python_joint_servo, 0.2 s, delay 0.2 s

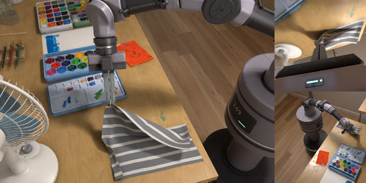R joints 18 59 45 -1 99 46, 650 -64 902, 8 48 -87, -99 17 0, 2. Torso joints 19. Camera 704 442 1480, -18 -65 -74, -96 27 0
arm.servo_j([0.306, 1.023, 0.784, -0.019, 1.723, 0.811])
arm.gripper.move(0.002)
torso.move(0.019)

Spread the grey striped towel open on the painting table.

arm.servo_j([0.490, 1.219, 0.756, 0.383, 1.629, 0.719])
arm.gripper.move(0.000)
